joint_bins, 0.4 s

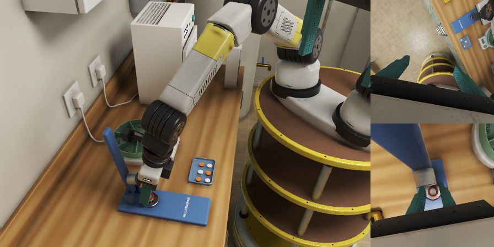R joints -18 55 -5 68 -20 54 71, 756 -31 44, 16 -17 -97, -71 -71 1, 33. L joints -4 7 -2 71 -9 102 0, 501 216 465, 0 0 -100, 0 -100 0, 110. Camera 957 462 716, -42 -64 -64, -83 55 -1

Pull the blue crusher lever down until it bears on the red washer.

124 118 127 135 128 131 130 84 128 128 128 128 128 128 128 255
